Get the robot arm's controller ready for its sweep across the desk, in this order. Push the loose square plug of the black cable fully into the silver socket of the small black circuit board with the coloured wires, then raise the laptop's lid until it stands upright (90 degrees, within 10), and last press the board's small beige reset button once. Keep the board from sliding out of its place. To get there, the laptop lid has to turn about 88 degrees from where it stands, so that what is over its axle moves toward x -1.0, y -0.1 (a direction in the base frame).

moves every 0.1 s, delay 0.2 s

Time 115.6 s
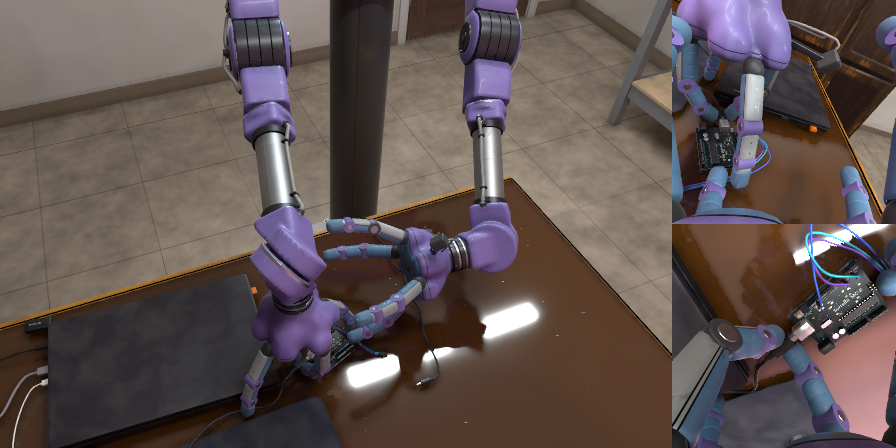C546 R488722380503600500571498429005t500487678i616500677m501512678r384500677 L506699405405507471483407534195t500610679i610500679m500391679r390500679

Lm500499500
hold
Lm501498500
Lm501497500
L497499504m501497499
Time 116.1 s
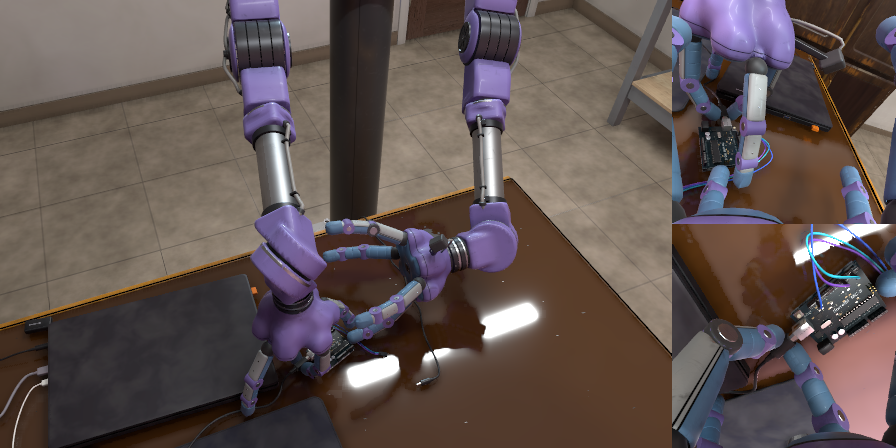C546 R488722381503600500571498430005t500487678i616500677m500512678r384500677 L506699405405508471482408533195t500610679i610500679m499392679r390500679

R503501501 L497499505499502501500m501496499
R504501502 L496500505
R505501502 L497499504m499497499
R506501502 L496499505500502502500m500497498
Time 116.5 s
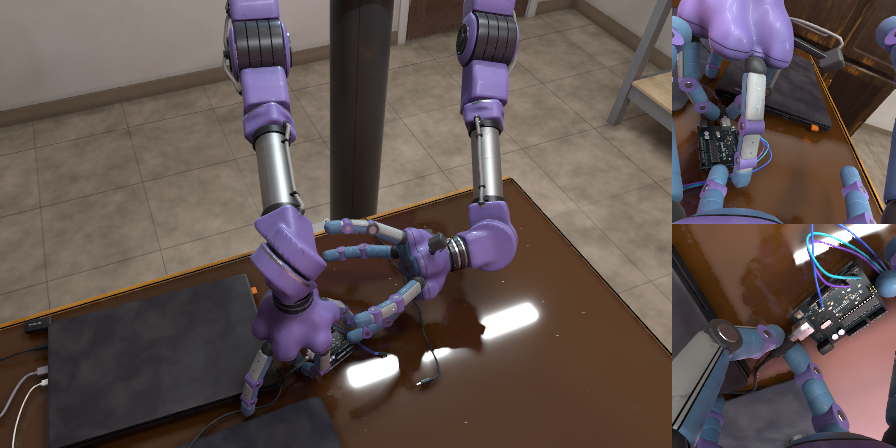C546 R488722381503600500571498430005t500487678i616500677m500512678r384500677 L506699405405509471481408534195t500610679i610500679m501391680r390500679

R506501503 L495499505m499496498
R506501503 L495499505
R506501503 Lm498497499
R507501502 L495500506500502503500m497497499
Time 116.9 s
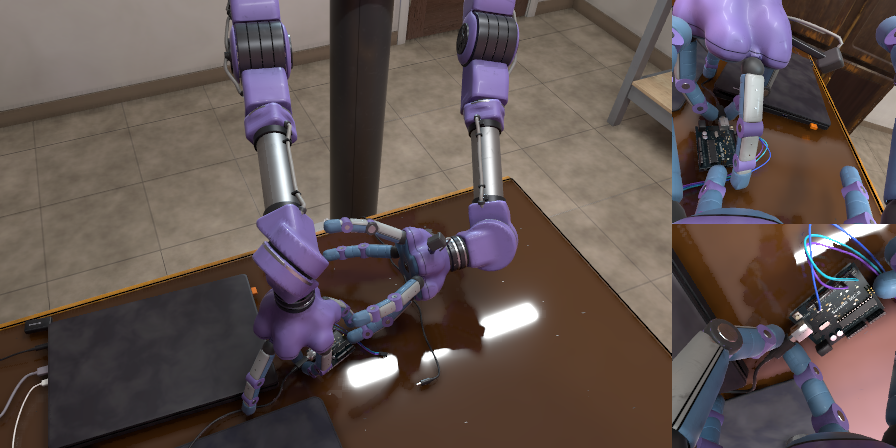C546 R488722381503600500571498430005t500487678i616500677m500512678r384500677 L505699405405509472481408534195t500610679i610500679m502391679r390500679

hold
Lm496497499
hold
Lm495497499
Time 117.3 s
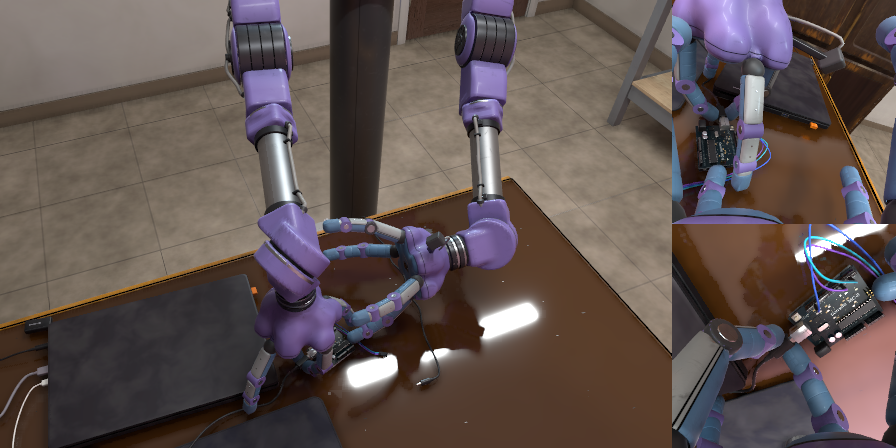C546 R488722382502600500571498430005t500487678i616500677m500512678r384500677 L505699406405510472480408534195t500610679i610500679m502391679r390500679

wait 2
L495499507500503504500m495496498
L494500508
R507501502 L494500508m494497498
L493500509501503503500
R507502502 L493499509501504504500
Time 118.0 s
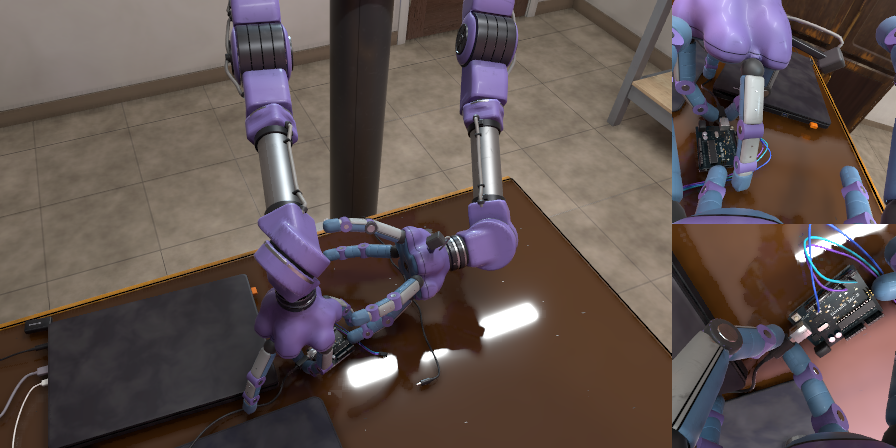C546 R488722381502600500571498430005t500487678i616500677m500512678r384500677 L505699406404510472481408535195t500610679i610500679m501390679r390500679

R507502502 L493500509m494497499
R507502502 L493500509
L493500510501503504500
R507502503 Lm494496500
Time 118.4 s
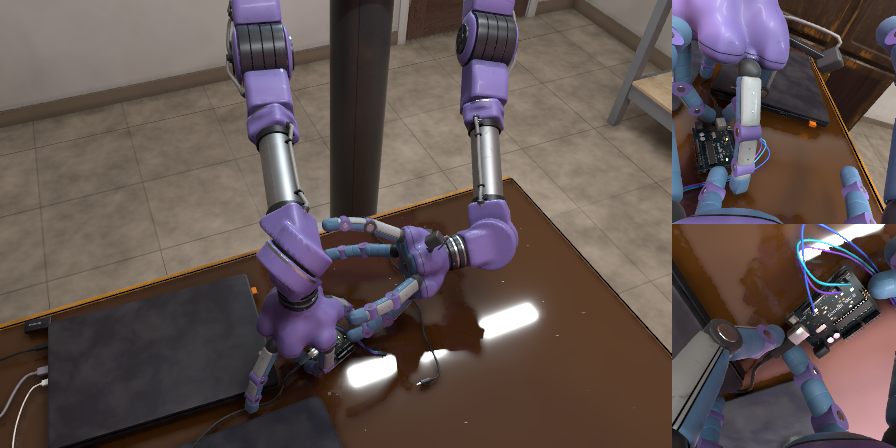C546 R489722382502600500571498430005t500487678i616500677m499512678r384500677 L505699406404510473480409535195t500610679i610500679m501391678r390500679

hold
L493500509
hold
Lm494495498
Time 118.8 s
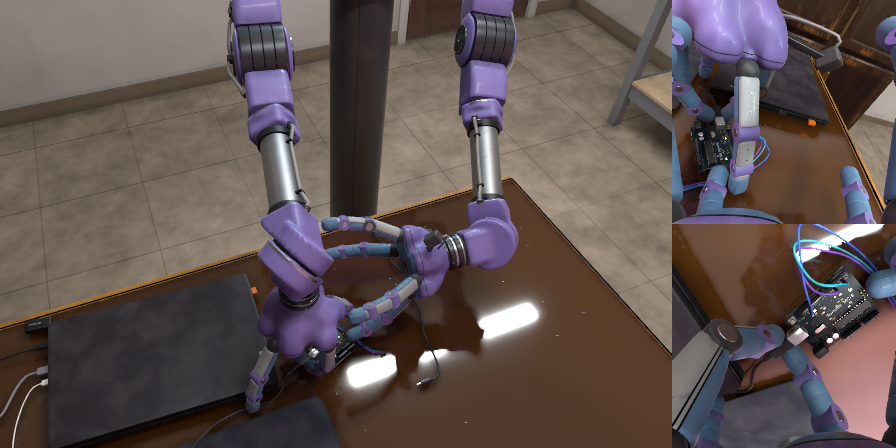C546 R489722382502600500571498429005t500487678i616500677m499512678r384500677 L505699407404511474480409536195t500610679i610500679m500391680r390500679

hold
L493499508m493495497
R506502502 L495499506
R504502501 L497499504501502505500m493495497
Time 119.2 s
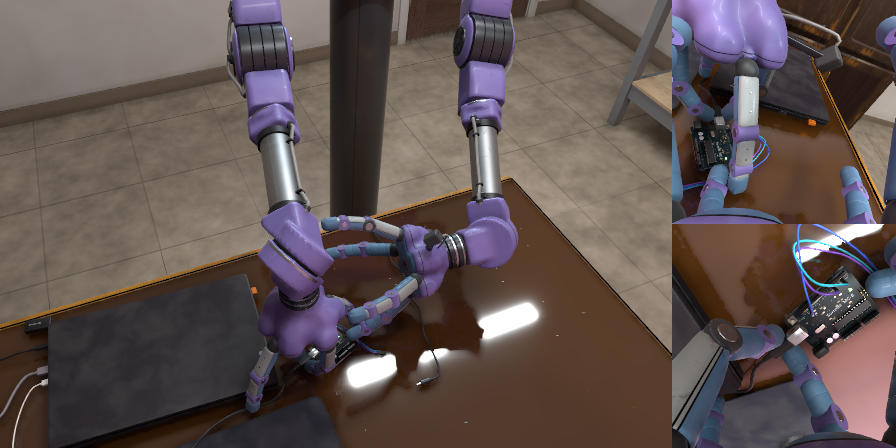C546 R489722382502600500571498430005t500487678i616500677m499512678r384500677 L505699407404511473480409535195t500610679i610500679m500391680r390500679

R503501501 L499499503501501505500
R502500501500500500500 L500500503501500504500m497494498
R501501500 L501499502501500504500
R500501500 L502499501m499493498
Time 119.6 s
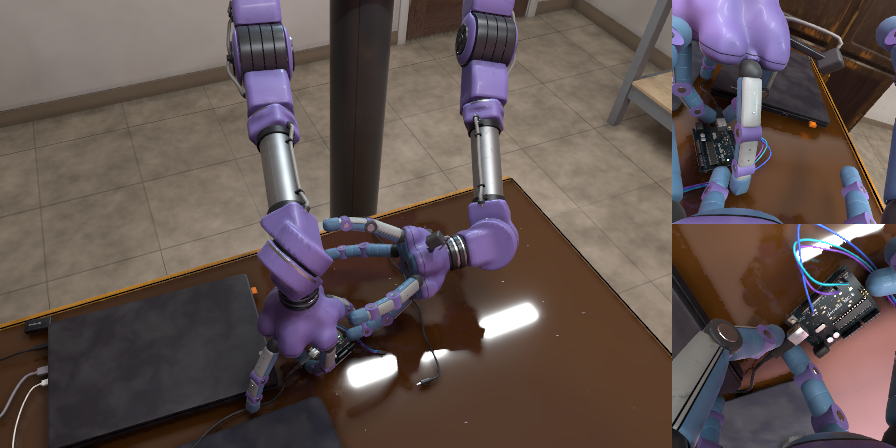C546 R489722382503600500571498430005t500487678i616500677m499512678r384500677 L505699406404510473481408535195t500610679i610500679m497392679r390500679

R500500500 L503498501
L505496501m501493497
L507491501500503501500
L508486500500504501500m502496498
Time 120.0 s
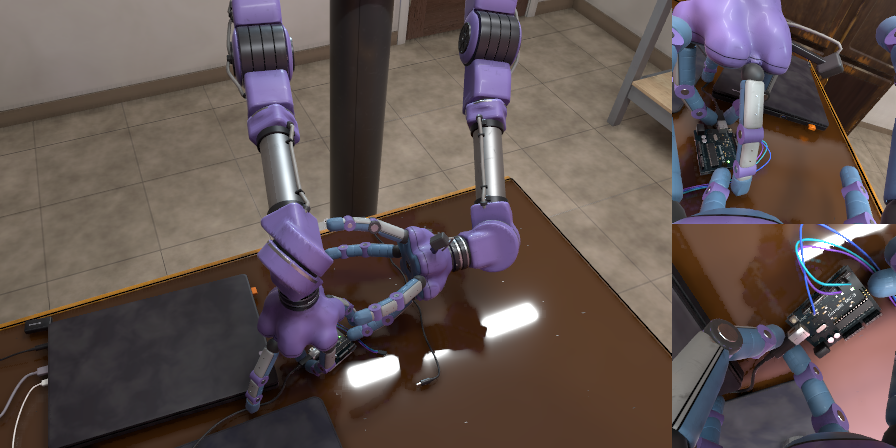C546 R489722382502600500571498430005t500487678i616500677m500512678r384500677 L506698406404507473483408535195t500610679i610500679m496389679r390500679

L510485500500503500500m503502500
L514488504m503505502
L521486505
R500500499500501500500 L527483506
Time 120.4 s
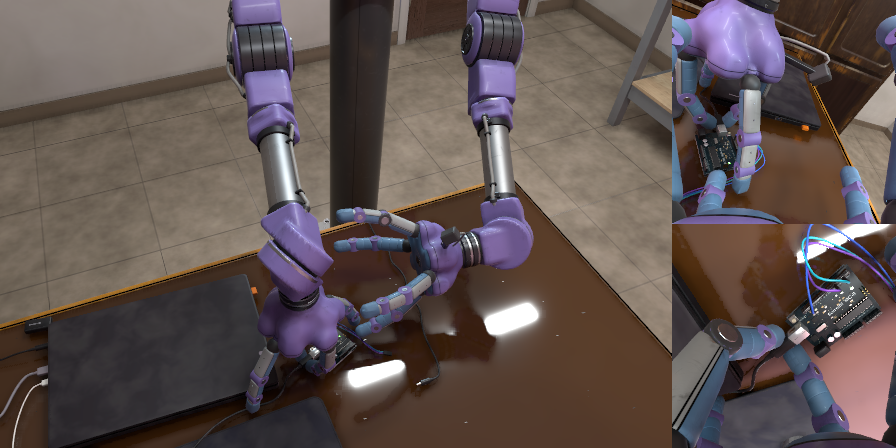C546 R489722382503600500571498430005t500487678i616500677m500512678r384500677 L510693406403507476484408535195t500610679i610500679m499386677r390500679

R499500498 L532481509
R498500498500502500500 L534481511
R497500497499503500500 L539481513m500501500
R497500496499503500500 L543480515
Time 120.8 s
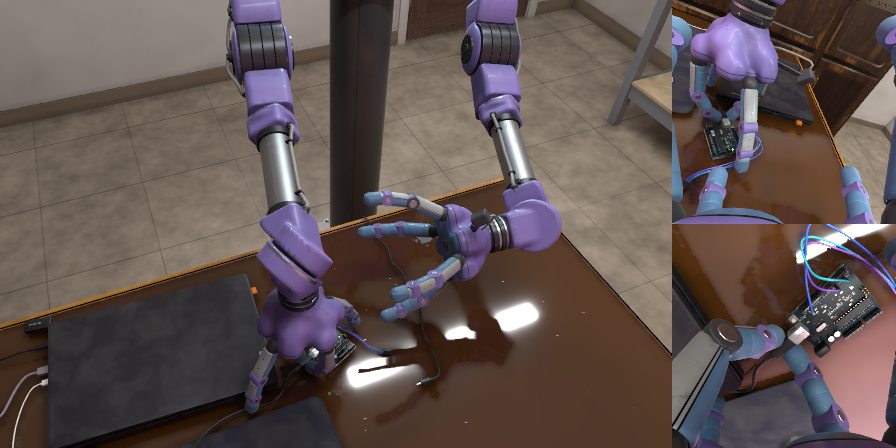C546 R489722381503600500570498429005t500487678i616500677m500512678r384500677 L522686409403508476484408535195t500610679i610500679m500390679r390500679

R497500497499503500500 L546480516
R498500497499503499500 L545481516
R498501497500502499500 L542482515
R498500497500502500500 L538483513
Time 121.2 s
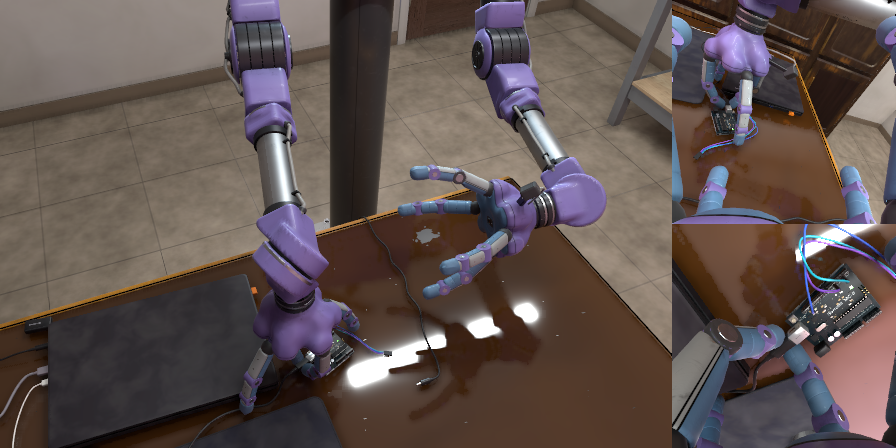C546 R488722380503600499567497426005t500487678i616500677m500512678r384500677 L541678416403508476484408535195t500610679i610500679m500391679r390500679

L529487510
R499500499 L519491507
L509496503
L503499501
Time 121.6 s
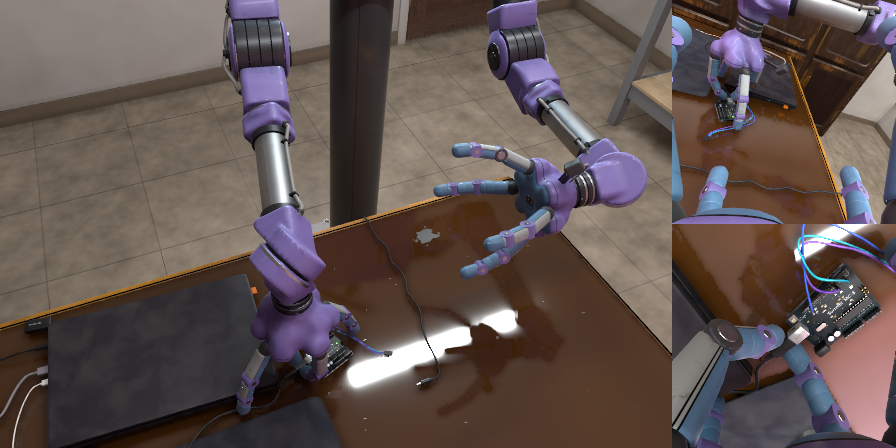C546 R487722379503600499565497424005t500487678i616500677m500512678r384500677 L555671421403508476484408535195t500610679i610500679m500391679r390500679

L500500500
hold
Rt500524484m499466474
Rt500520487m499471479
Rt500517489m499474483
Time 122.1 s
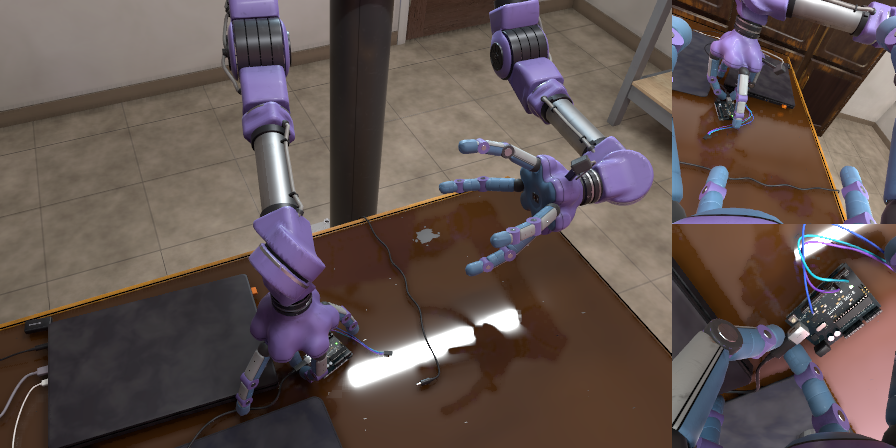C546 R487722379503600498565497424006t500486678i616500677m501512678r384500677 L556671421403507476485408535195t500610679i610500679m500391679r390500679

Rt500516490m500477485
Rt500514492m500479487
Rt500513492m499480487
Rt500513493m499481489
Rt500510495m499486492
Rt500503498m500495497
Rt500499500m500501500
Rt500498500m500501500
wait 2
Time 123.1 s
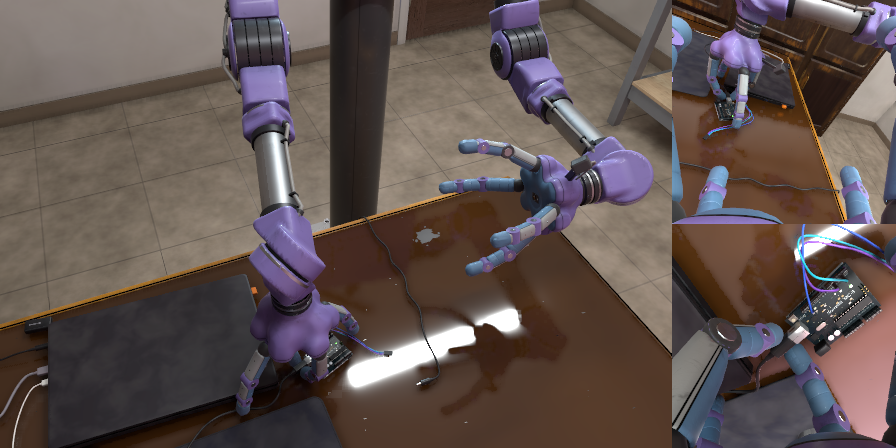C546 R487722379503600498565497424010t500484679i616500677m501514679r384500677 L556671421403507476485408535195t500610679i610500679m500391679r390500679

Rm500500499
hold
hold
hold
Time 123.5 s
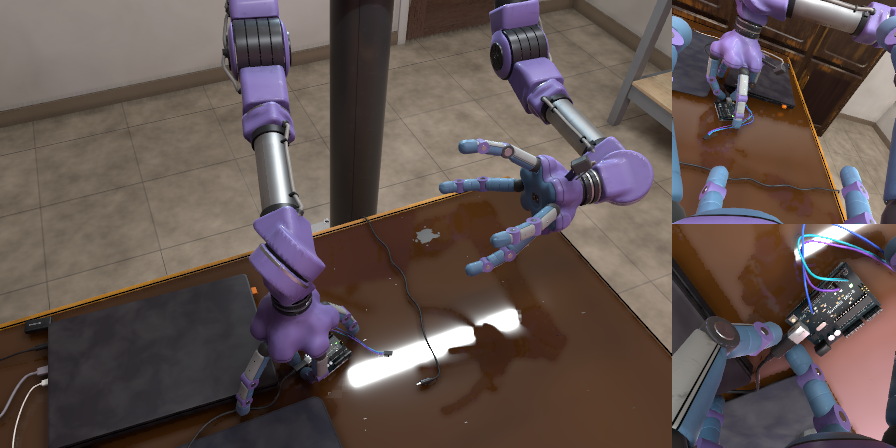C546 R487722379503600498565497424011t500484679i616500677m501515679r384500677 L556671421403507476485408535195t500610679i610500679m500391679r390500679

R500494500t500496500i504500498m500505500r496500498
R500488500t500494500i514500493m500507500r487500493
R500481500t500494500i517500491m499508500r480500489
R500479500500502500500t500495500i517500490m499506501r482500489
